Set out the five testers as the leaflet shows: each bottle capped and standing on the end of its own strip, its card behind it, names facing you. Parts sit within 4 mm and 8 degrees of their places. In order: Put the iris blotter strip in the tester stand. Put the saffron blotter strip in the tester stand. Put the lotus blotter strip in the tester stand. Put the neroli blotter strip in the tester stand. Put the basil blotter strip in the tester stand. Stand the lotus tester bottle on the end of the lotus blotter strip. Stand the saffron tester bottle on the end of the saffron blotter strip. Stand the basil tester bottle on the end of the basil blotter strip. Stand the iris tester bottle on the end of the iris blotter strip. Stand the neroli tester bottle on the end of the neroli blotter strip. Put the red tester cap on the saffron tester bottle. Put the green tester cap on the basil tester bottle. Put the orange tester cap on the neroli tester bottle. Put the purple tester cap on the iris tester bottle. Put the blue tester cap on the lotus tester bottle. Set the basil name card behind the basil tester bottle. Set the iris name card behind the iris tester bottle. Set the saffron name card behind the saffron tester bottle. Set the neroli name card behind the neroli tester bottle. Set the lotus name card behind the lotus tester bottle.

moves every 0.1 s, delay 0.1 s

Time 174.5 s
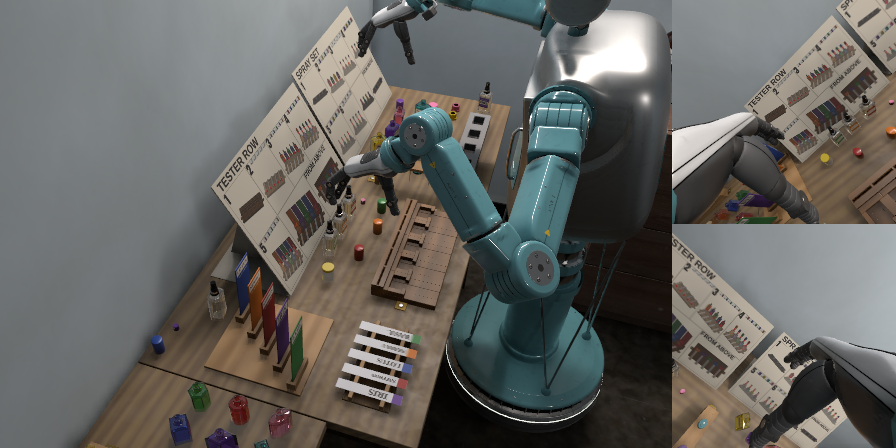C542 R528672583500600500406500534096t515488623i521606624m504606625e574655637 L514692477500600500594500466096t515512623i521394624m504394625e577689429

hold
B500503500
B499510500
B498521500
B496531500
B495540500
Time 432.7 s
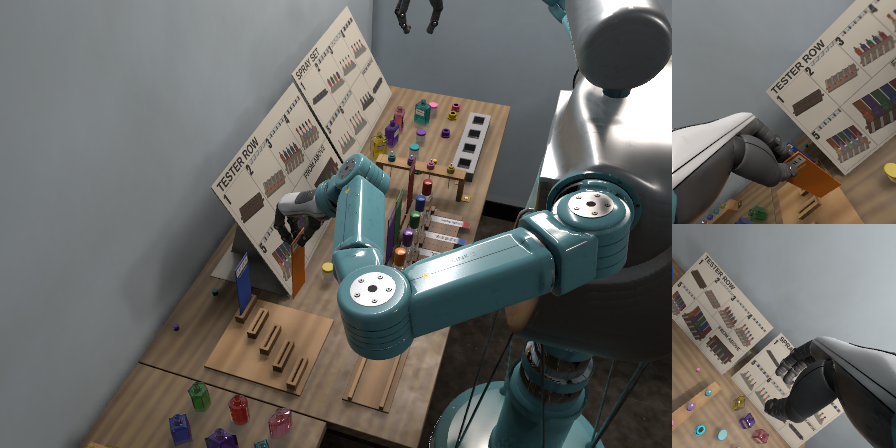C542 R546658590500600500402500517035t514522625i524573626m506572626e632645593 L486702464488599504594512469000t515462624i524449626m507448625e515655380

L552495526
L552494525499500499500e494503541
L551495523499500499500e496502544
L550499523e499505546
L547506522500500498500e501503546
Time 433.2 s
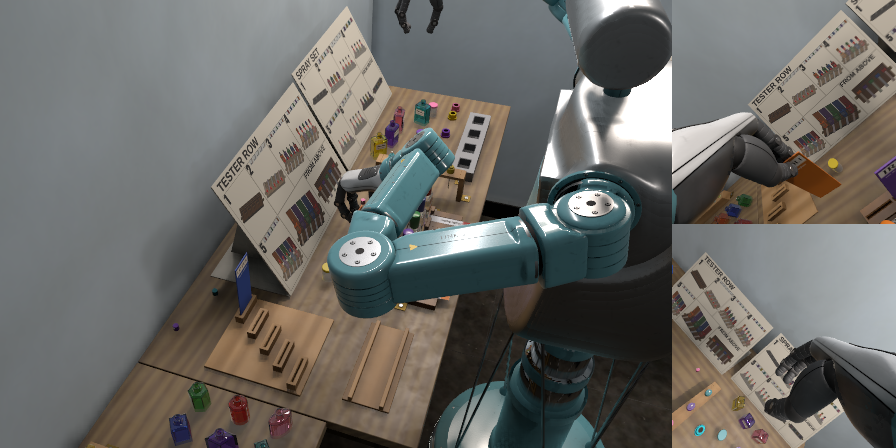C542 R546658590500600500402500517035t514522625i524573626m506572626e632645592 L516700479489599504594511469000t515462624i524449626m507448625e511659403

L532517515e502501531
L515525506e503507514
L504519501e502507503
L501509500
hold
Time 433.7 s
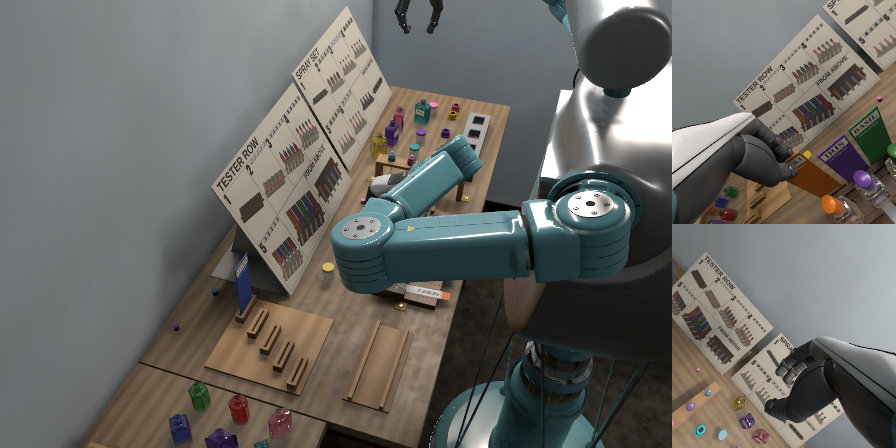C542 R546658590500600500402500517035t514522625i524573626m506572626e632645592 L525708483491600504595510469000t515462624i524449626m507448625e512661412

L500501500
hold
hold
hold
L500505500500496500500
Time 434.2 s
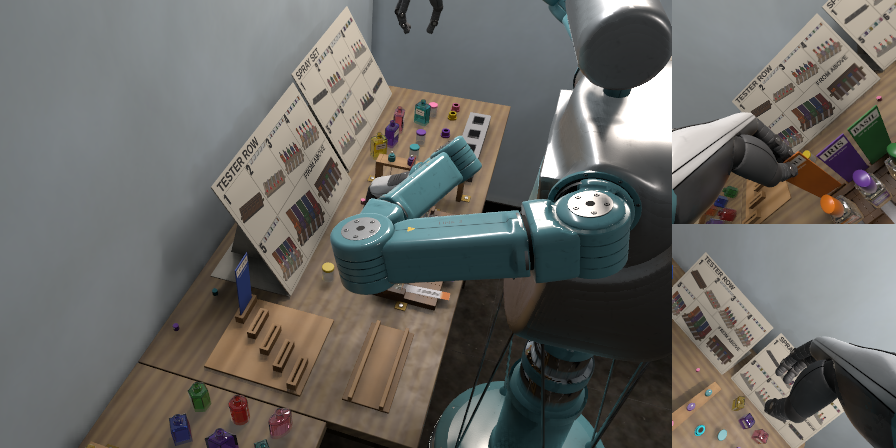C542 R546658590500600500402500517035t514522625i524573626m506572626e632645592 L525708483491600504595510469000t515462624i524449626m507448625e512661412

L499510500501492500500
L499510501501493500500
L500508501
hold
hold
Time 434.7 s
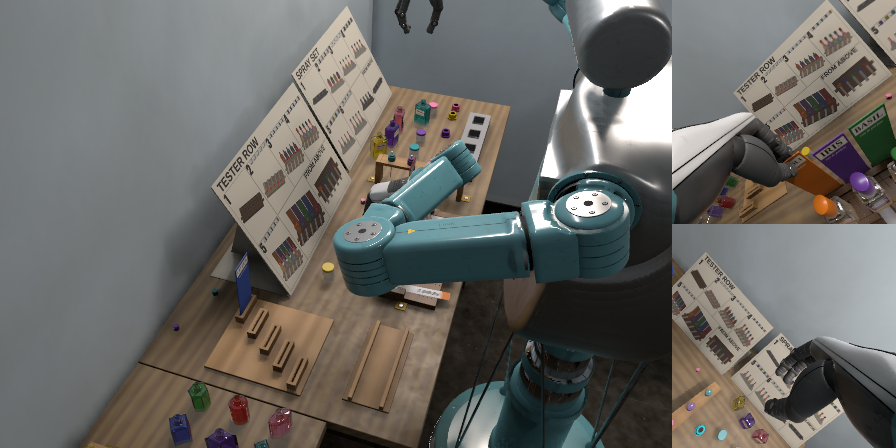C542 R546658590500600500402500517035t514522625i524573626m506572626e632645592 L524712483491600504597510477000t515462624i524449626m507448625e513664414

L500500500
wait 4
L500501500
hold
L500501500
L500502501
hold
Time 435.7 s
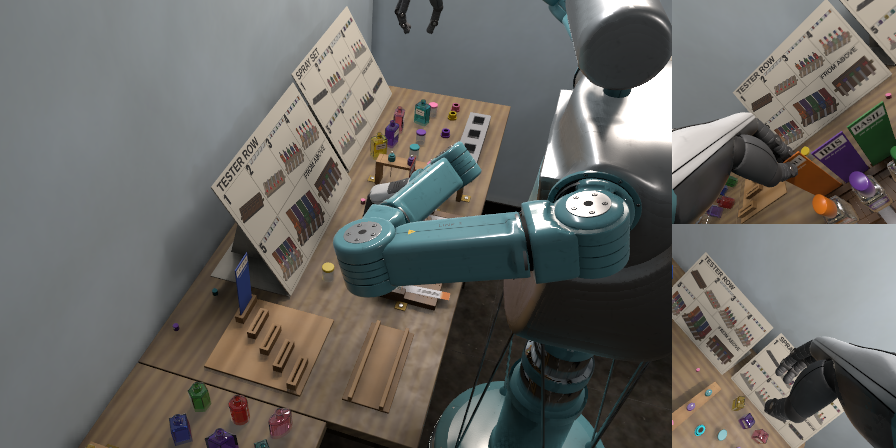C542 R546658590500600500402500517035t514522625i524573626m506572626e632645592 L524713483491599504597510477000t515462624i524449626m507448625e514665414

L500502500
L499504500
L499506500
L499508500
L500508500
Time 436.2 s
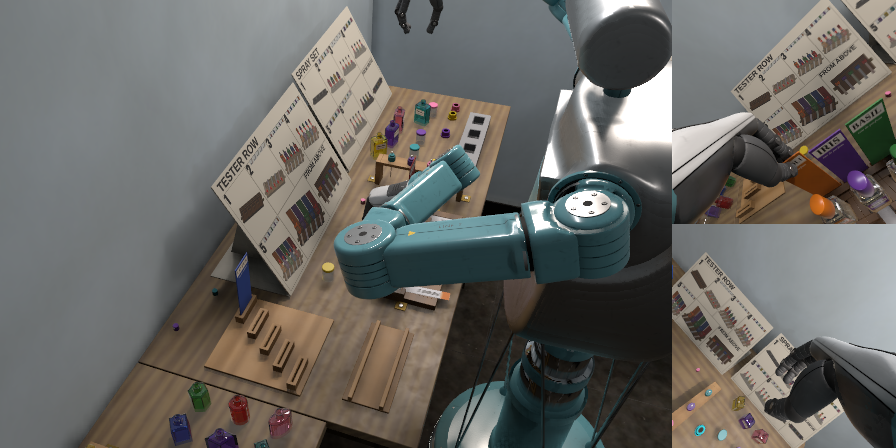C542 R546658590500600500402500517035t514522625i524573626m506572626e632645592 L524716483491600504597510477000t515462624i524449626m507448625e514666413

L500506500
L501504500
hold
hold
L500501500
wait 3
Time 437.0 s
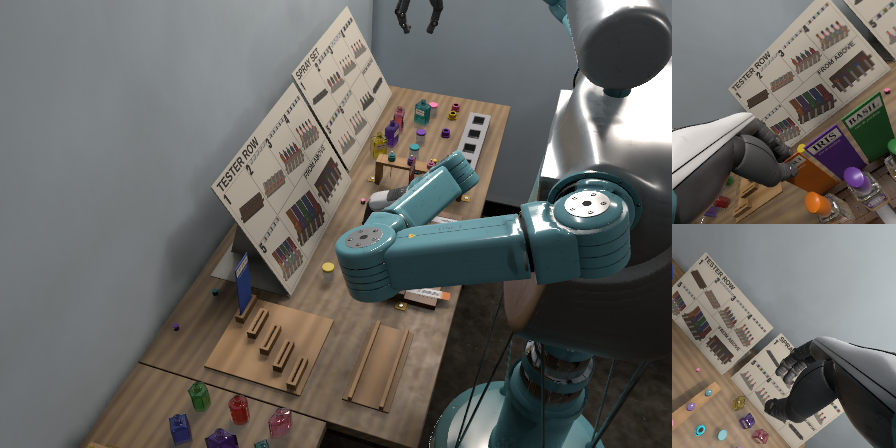C542 R546658590500600500402500517035t514522625i524573626m506572626e632645592 L524718483491599504597510477000t515462624i524449626m507448625e514667413

hold
Lt501496499i500501500m500501500
Lt500501500i500499500m500501500
Lm500499500
Lt500502500i500499500m500498500
Lt500502500i500498501m500497500
Lt500503500i500497501m500497500
Lt500508500i500488501m500492500
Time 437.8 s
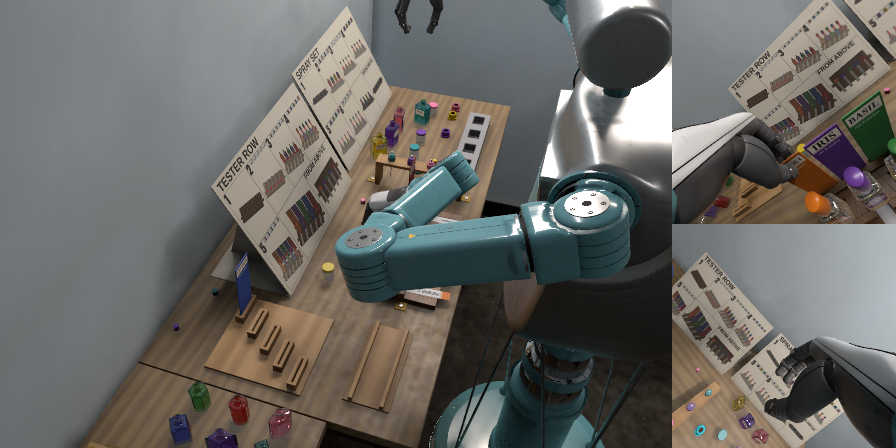C542 R546658590500600500402500517035t514522625i524573626m506572626e632645592 L524718483491599504597510477003t515464624i524447627m507445625e514667413

Lt500505500
Li500493499
Li500498498
hold
hold
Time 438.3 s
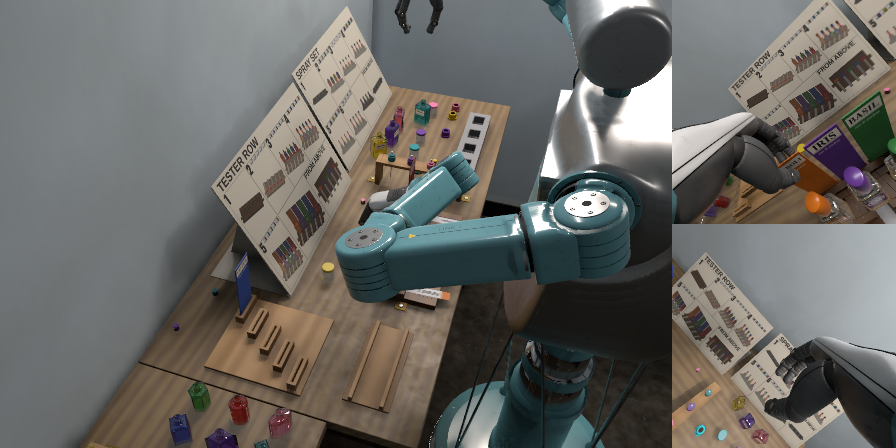C542 R546658590500600500402500517035t514522625i524573626m506572626e632645592 L524718483491599504597510477017t515470624i524437626m507438625e514667413

hold
hold
L500492500m499500500
L501479499e496487502
L496468498501500499500
L486464496502501499500
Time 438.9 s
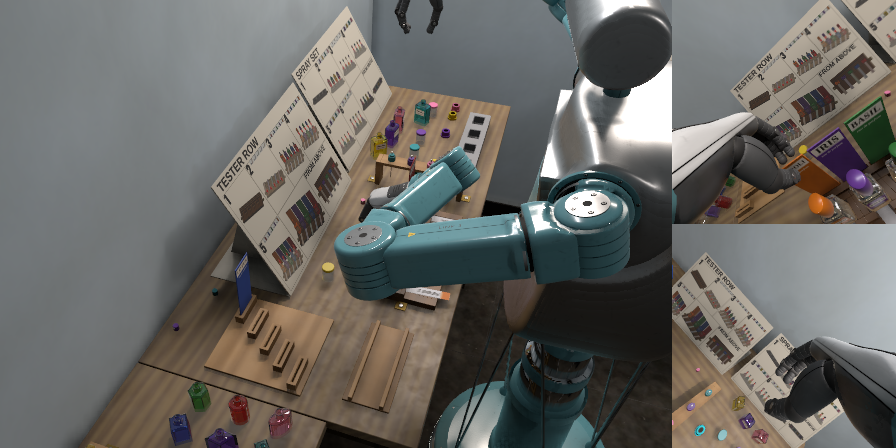C542 R546658590500600500402500517035t514522625i524573626m506572626e632645593 L524714483491599504597510477018t515470624i524437625m506438625e514665414

L472472492503502499500
L458486488503502500500
L449496485504501500500e499489456
L447499484504501500500
L448500484503502499500
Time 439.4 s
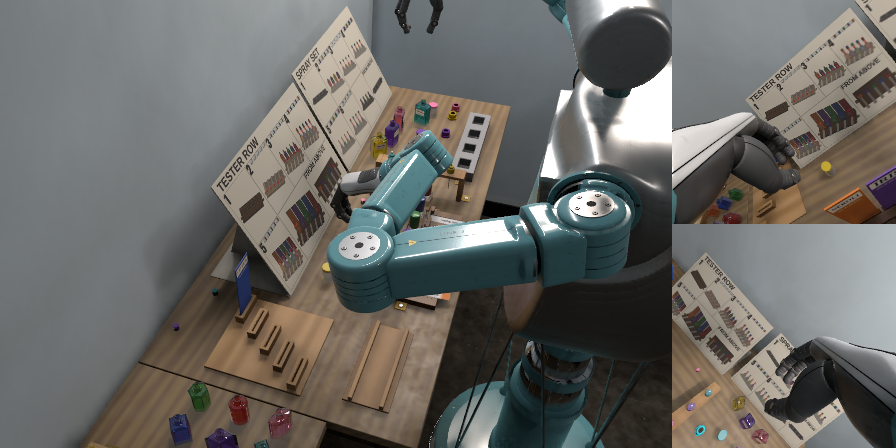C542 R546658590499600500402499517035t514522625i524573626m506572626e632645593 L508702478492599509596510475018t515470624i524437625m506438625e511657398

L448501485503502499500
L448501486504501500500
L449501485504501500500e505496479
L450500484504501500500e504495484
L450499485504501500500e503496489
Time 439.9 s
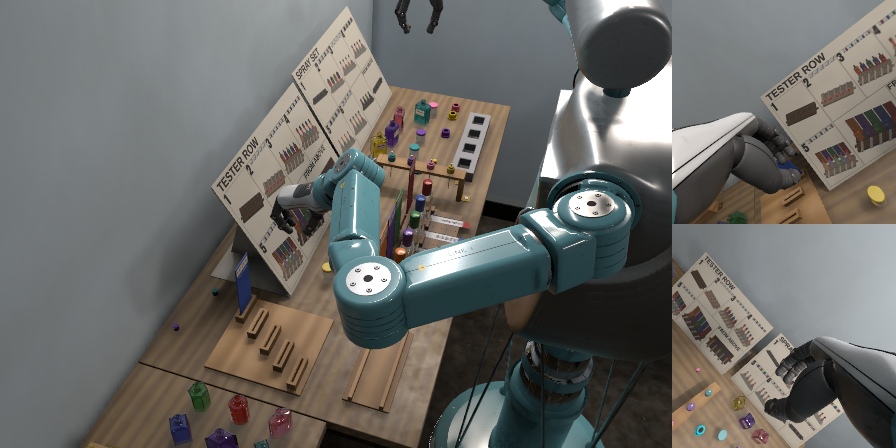C542 R546658590499600500402499517035t514522625i524573626m506572626e632645592 L478703469494599516596510473018t515470624i524437625m506438625e514654381

L451503486504502500500e502500493
L454509487504502500500e501503498
L465518489504501500500
L481526495
L493524499502500501500
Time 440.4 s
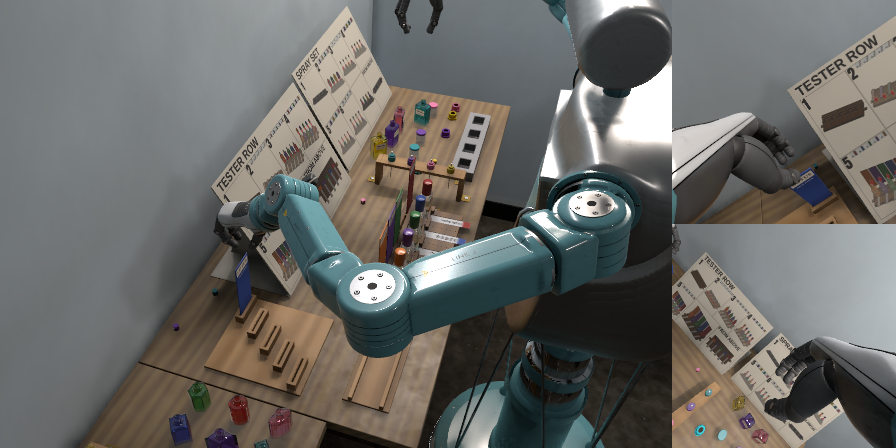C542 R546658590500600500402500517035t514522625i524573626m506572626e632645592 L456706463495597522595511471018t515470624i524437625m506438625e515655380

L499513501
L500503500500500500500
hold
hold
L501500501
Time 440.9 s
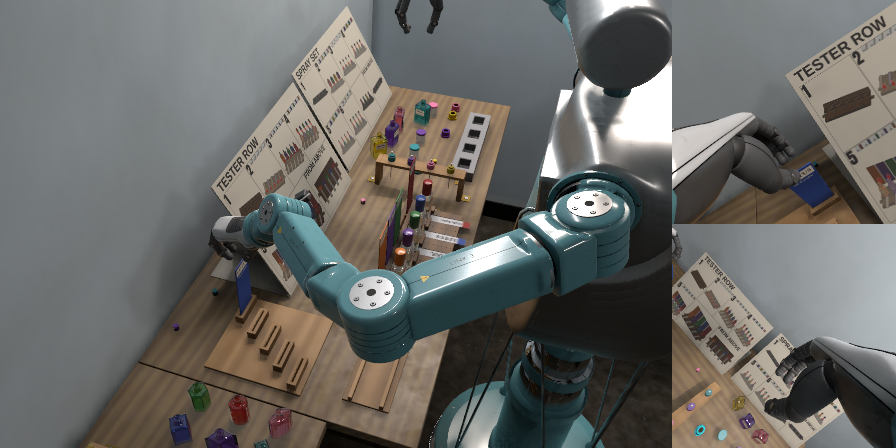C542 R546658590500600500402500517035t514522625i524573626m506572626e632645592 L454712463495597523595512471018t515470624i524437625m506438625e515658381

hold
hold
hold
L500509500
L501518500501500500500
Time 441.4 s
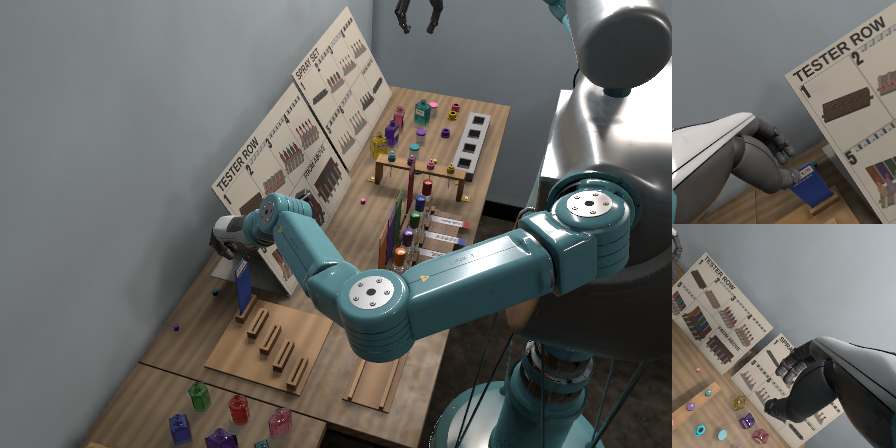C542 R546658590500600500402500517035t514522625i524573626m506572626e632645592 L455713463495597523595512471018t515470624i524437625m506438625e515658381

L501519500
L500513499
L500506499
L500503500
L500501500
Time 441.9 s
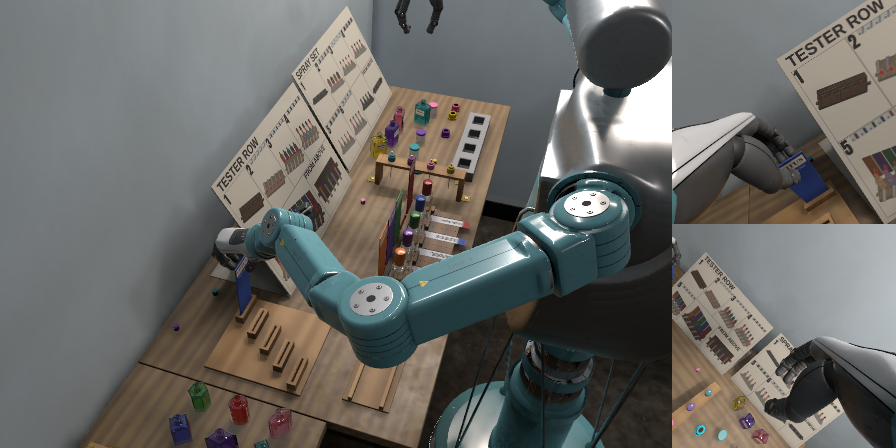C542 R546658590500600500402500517035t514522625i524573626m506572626e632645592 L455720463495597524595512471018t515470624i524437625m506438625e516662381

hold
Lt500497500i500502500m500503500
Lt500494500i500504500m500505500
Li500504500m500505500
Lt500495500i500505500m500505500
Lt500495500i500505500m500505500
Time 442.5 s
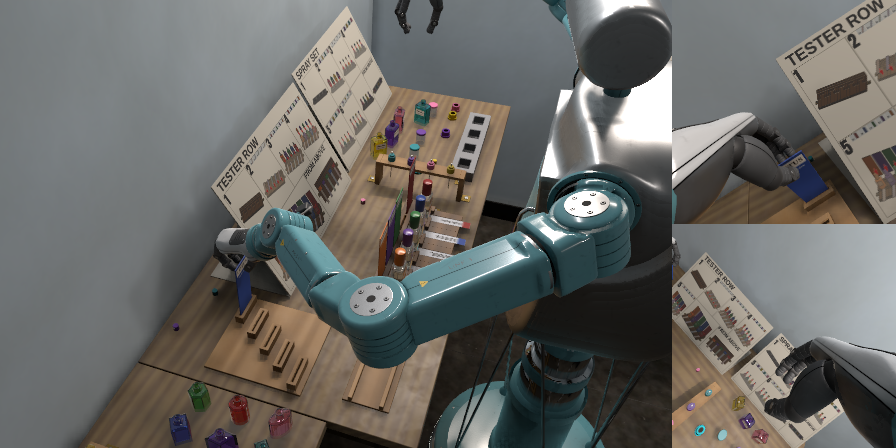C542 R546658590500600500402500517035t514522625i524573626m506572626e632645592 L455720463495597524595512471009t515465625i524440625m506442626e516662381

Lt500495500i500505500m500505500
Lt500495500i500505500m500505500
Lt500498500i500505500m500501500
Lt501495498i499501499m500502498
Lt501491496i499502498m500504497
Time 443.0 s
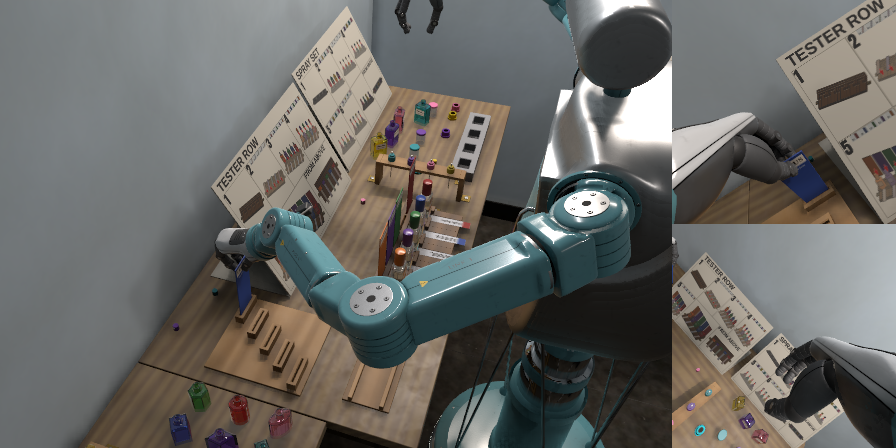C542 R546658590500600500402500517035t514522625i524573626m506572626e632645592 L455720463495597524595512471000t515461625i525447626m506447626e516662381

Lt501490496
Lt501492497i499503499
hold
Lm499505498
hold
hold
Lt502492498
Lm500504498
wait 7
L500484500
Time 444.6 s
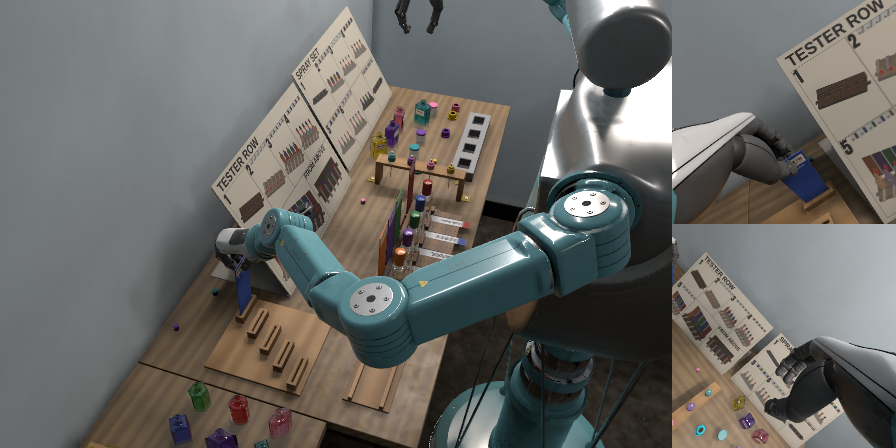C542 R546658590500600500402500517035t514522625i524573626m506572626e632645592 L455720463495597524595512471000t515460624i524446625m506447626e516662381

L500468500e497482496
L500454502
L501449503
L500445502
L500444500
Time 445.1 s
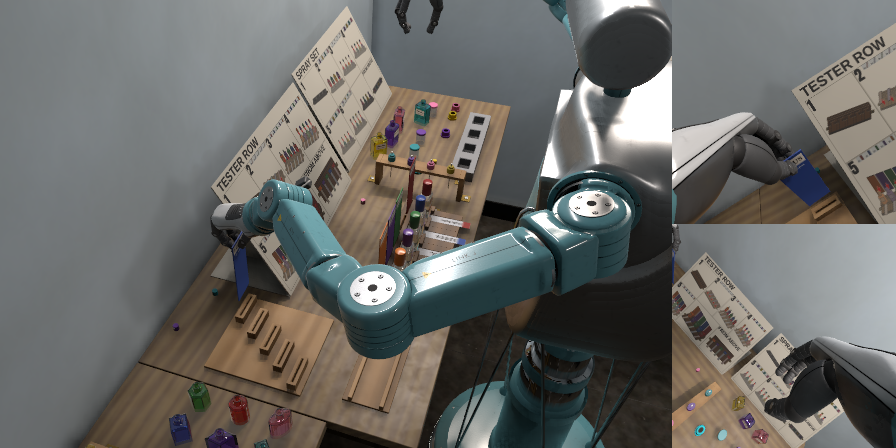C542 R546658590500600500402499517035t514522625i524573626m506572626e632645592 L455702463495597524595513471000t515459624i524446625m506447625e515654380

L500444499e498473500
L503444501e498472503
L509446506e498474506
L518449513e498476509
L528460520499500499500
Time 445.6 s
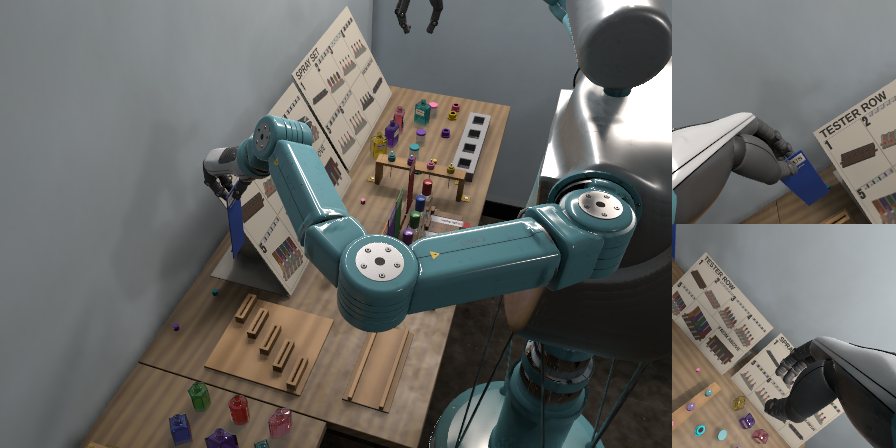C542 R546658590500600500402500517035t514522625i524573626m506572626e632645593 L457670465495597524595512471000t516459624i524446625m506447625e514638381

L536471526
L542484530
L545493532
L546498534e497490523
L547500534
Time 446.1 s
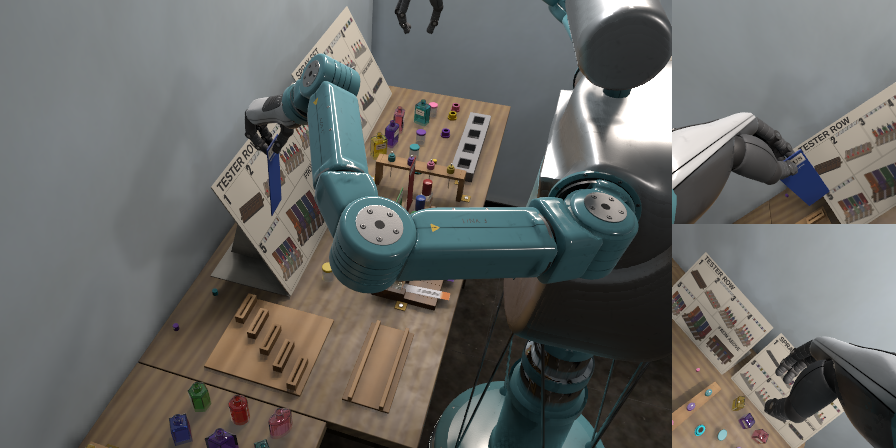C542 R546658590500600500402500517035t514522625i524573626m506572626e632645593 L476659478495597524595512471000t516459624i524446625m506447625e512633389

L547501534
L547502535500500499500
L547501535
L546499535500501499500e505488542
L546499534
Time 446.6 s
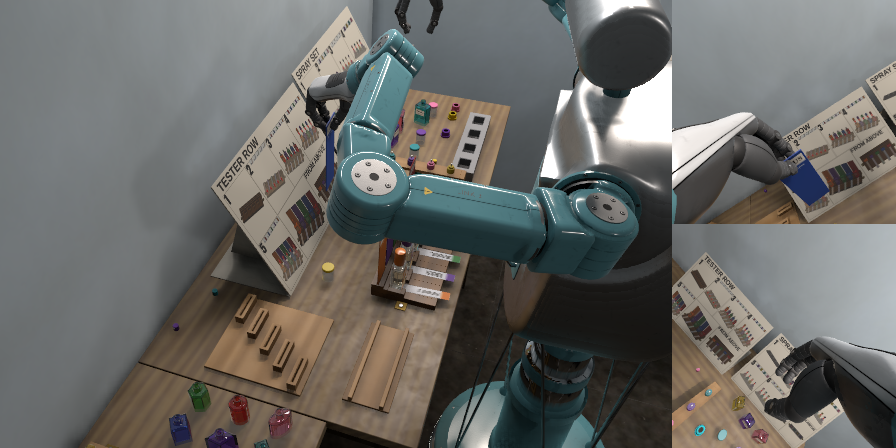C542 R546658590500600500402500517035t514522625i524573626m506572626e632645593 L503660499496597524595511471000t516459624i524446625m506447625e512627411

L545499534
L545501533
L545504533
L543513531e519496543
L540523529500500499500e521492538
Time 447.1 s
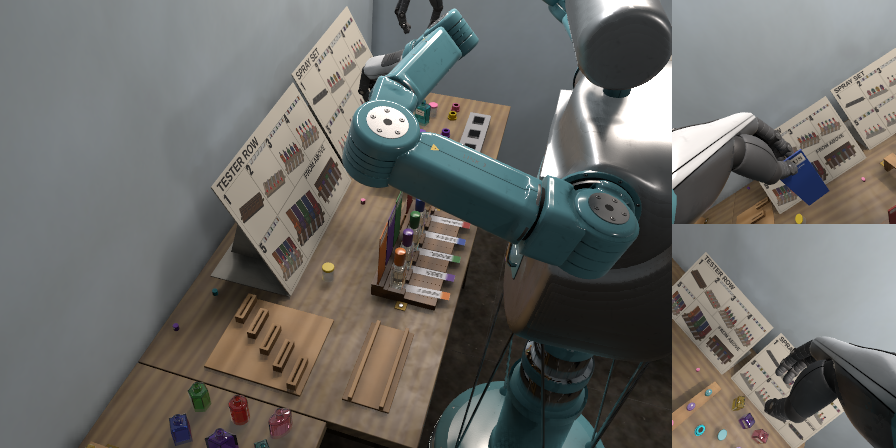C542 R546658590500600500402500517035t514522625i524573626m506572626e632645593 L525660515496597524595511471000t516459624i524446625m506447625e517625431

L531535522e515504530
L520546515e509521524
L510554508e501533514
L503555503e498541508
L501556501e497553503
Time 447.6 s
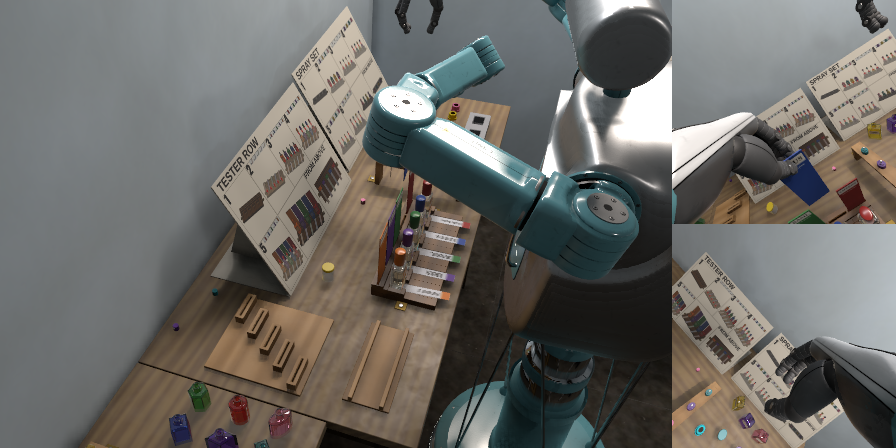C542 R546658590500600500402500517035t514522625i524573626m506572626e632645592 L539680526497597523595510471000t516459624i524446625m506447625e524631446

L500555500e499562499
L499548501e503556497
L499538501500500500500e505545496
L500521500e504529497
L500507499e502516497
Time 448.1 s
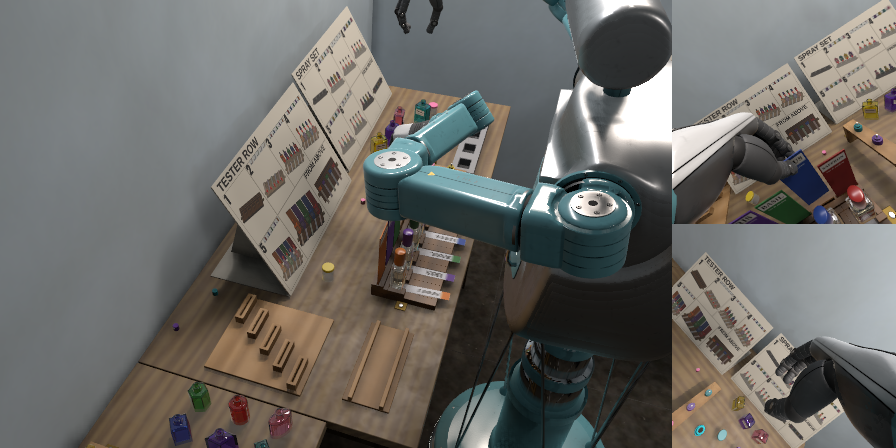C542 R546658590500600500402500517035t514522625i524573626m506572626e632645592 L539708526498597523595509471000t516459624i524446625m506447625e525661445

hold
L500500499
L500500499
hold
hold
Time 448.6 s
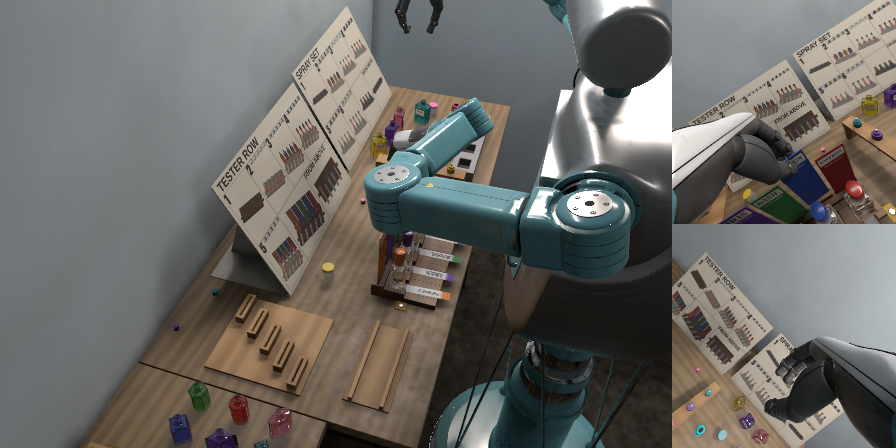C542 R546658590500600500402500517035t514522625i524573626m506572626e632645592 L539708526498597523595510471000t516459624i524446625m506447625e525662445

hold
L500505500500503500500
L500510499500506499500e498511491
L500511498e500516491
L500508499501501500500e502514495
L500504500e502510498
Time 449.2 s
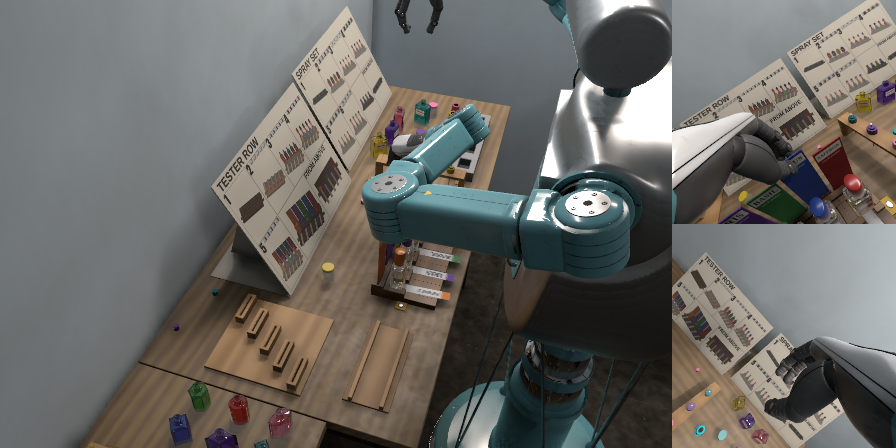C542 R546658590500600500402500517035t514522625i524573626m506572626e632645592 L539711525500597523594509466000t516459624i524446625m506447625e524666442

Le502509498
hold
L501501500e503508498
L501501500e502507499
Le501503499
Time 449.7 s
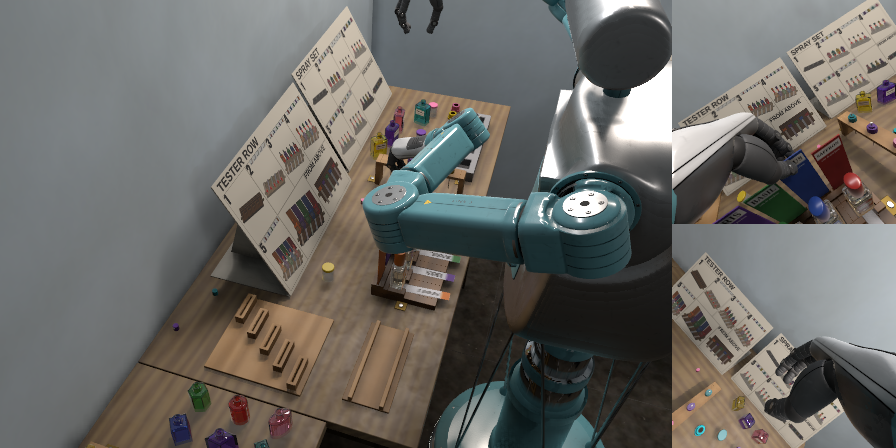C542 R546658590499600500402499517035t514522625i524573626m506572626e632645592 L539712525499597524594509466000t516459624i524446625m506447625e526671441

hold
hold
hold
hold
hold
L500501499
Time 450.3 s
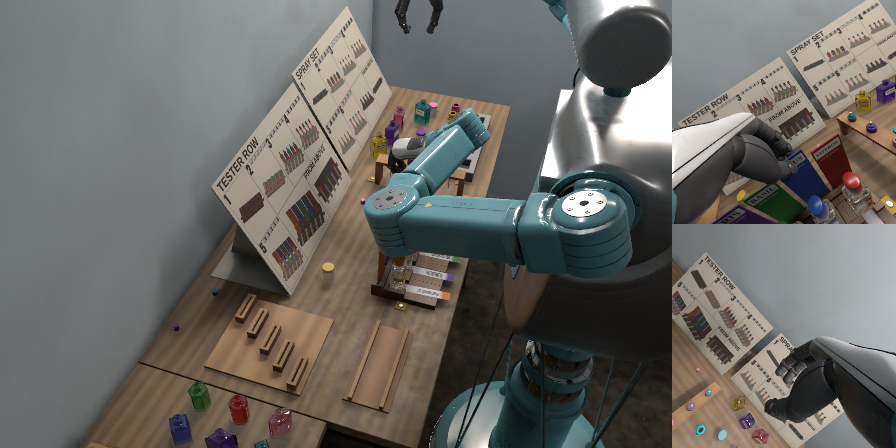C542 R546658590500600500402500517035t514522625i524573626m506572626e632645592 L539713525499597524594509466000t516459624i524446625m506447625e526671441

hold
L500501499
L500501500
L500502500
L500504500
L500506500
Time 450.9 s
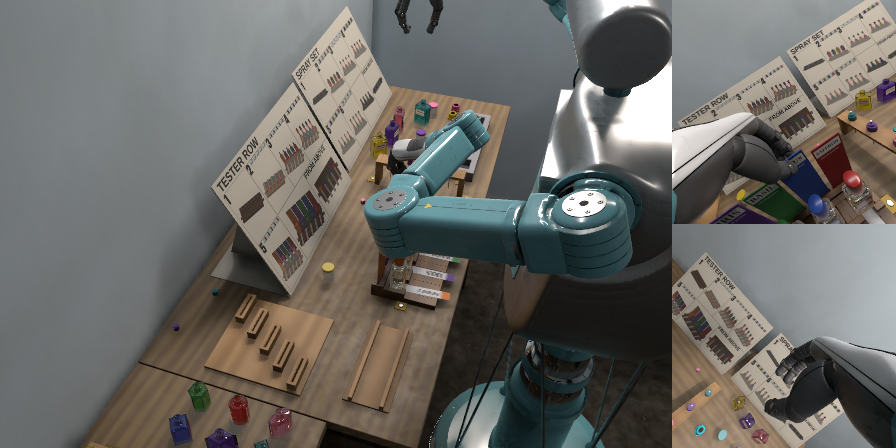C542 R546658590500600500402500517035t514522625i524573626m506572626e632645592 L539714525499597524594509466000t516459624i524446625m506447625e526672441

L500507500
L500507500
L500506500
L500505500
hold
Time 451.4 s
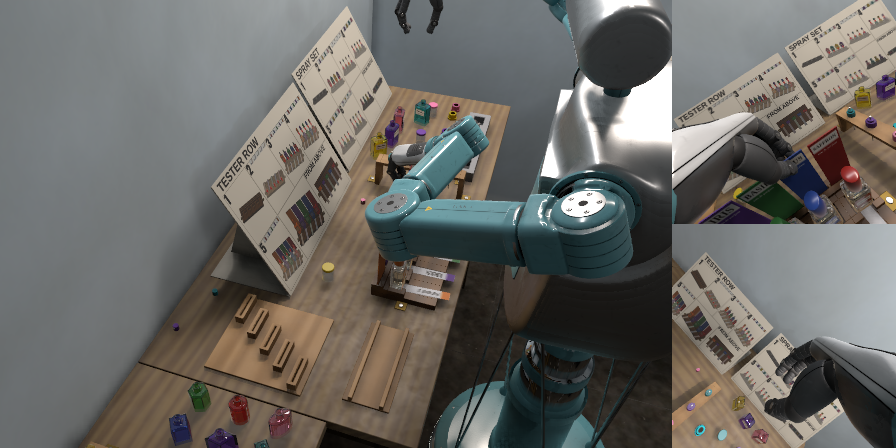C542 R546658590500600500402500517035t514522625i524573626m506572626e632645592 L539717525499597524594509466000t516459624i524446625m506447625e527674440

hold
L500501500
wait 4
Lt501496499i500502499m500502499
Lt499500500i500501500m500501500
Lt500501500i500499500m500499500
Lt500502500i500498500m500498500
Lt500502500i500497500m500497500
Lt500503500i500497500m500497500
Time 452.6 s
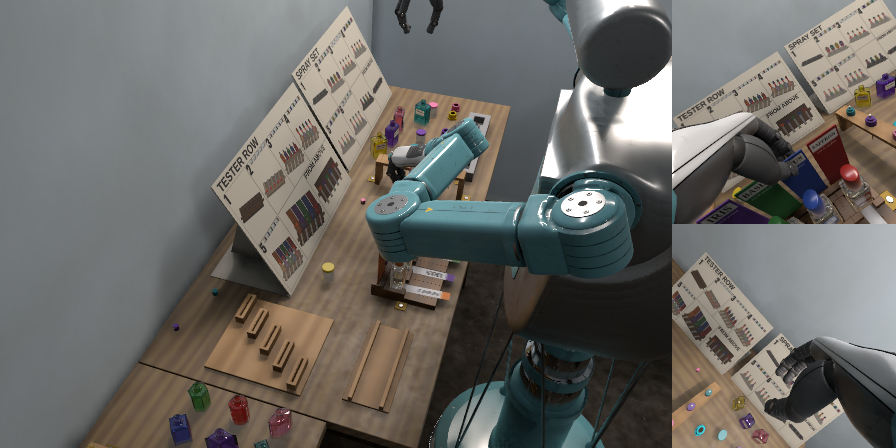C542 R546658590500600500402500517035t514522625i524573626m506572626e632645592 L539718525499597524594509466002t516462625i524444625m506445625e527674440

Lt500508500i500492500m500492500
Lt500510500i500491500m500490500
hold
hold
hold
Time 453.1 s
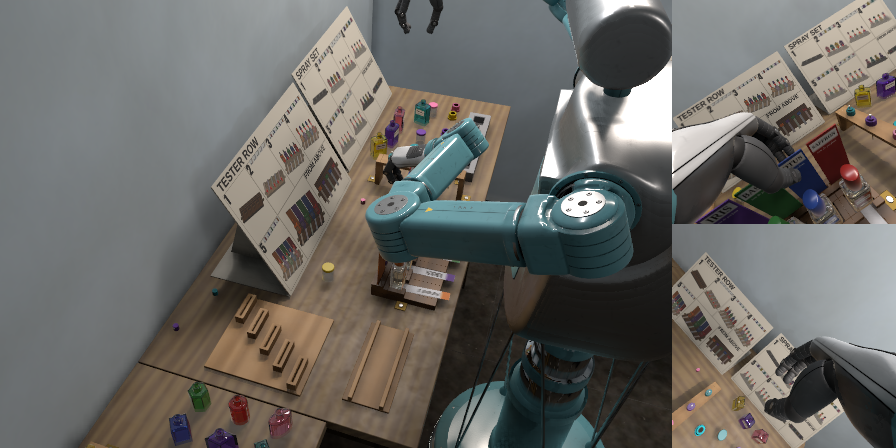C542 R546658590500600500402500517035t514522625i524573626m506572626e632645592 L539718525499597524594509466022t515472625i524435625m506435625e527674440

hold
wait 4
L500493500
L500480500
L498469496
L495464490e488482495
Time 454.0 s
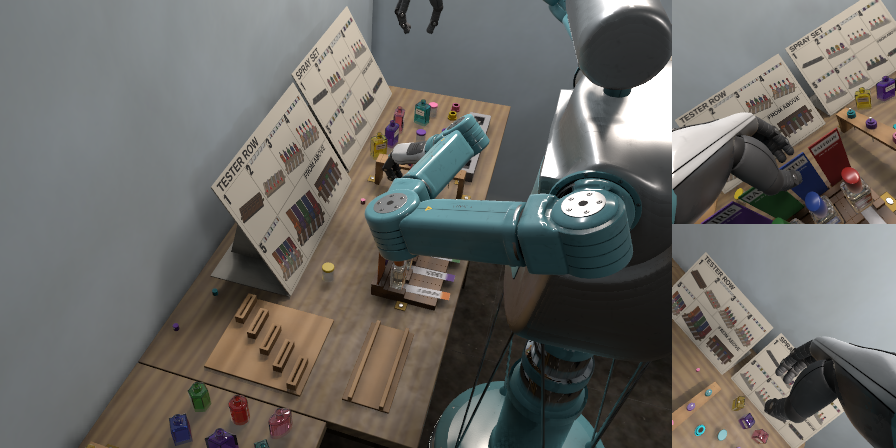C542 R546658590500600500402500517035t514522625i524573626m506572626e632645592 L539712525499597524594509466023t516472625i524434625m506434626e525671441

L488470479e483484483
L481483466e481491468
L476494458e481497457
L475499456e483499453
L476500457e486499451
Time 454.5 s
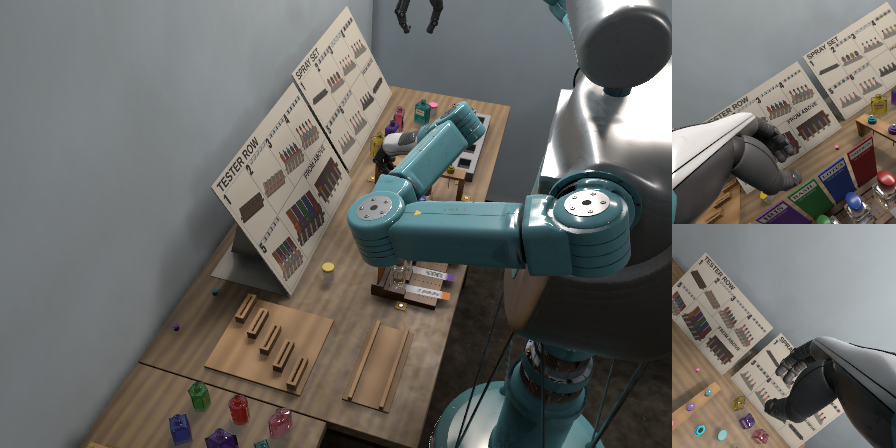C542 R546658590499600500402499517035t514522625i524573626m506572626e632645592 L530702509499597525593510466023t516472625i524434625m506434626e516667423

L476500457e489497449
L479500461
L483502469
L489503480
hold
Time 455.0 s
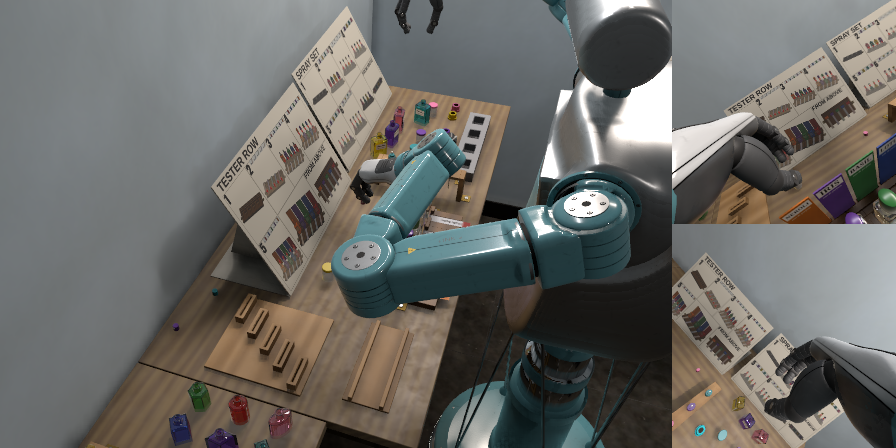C542 R546658590499600500402499517035t514522625i524573626m506572626e632645592 L520702489499597525594509466023t516472625i524434625m506434626e513666401

L498500499
hold
hold
hold
hold
